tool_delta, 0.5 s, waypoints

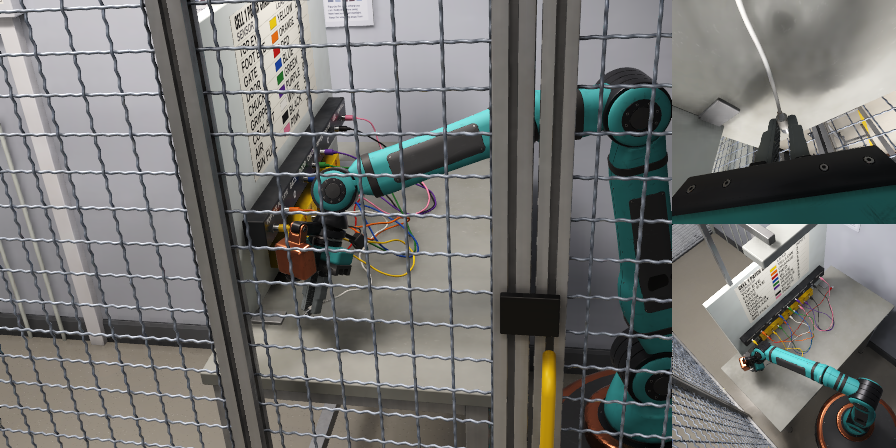R -126 836 1267, -29 89 -36, 78 0 -63, 13. Camera 901, -4 47 88, 100 9 0

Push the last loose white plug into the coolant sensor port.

R661569383514500528487
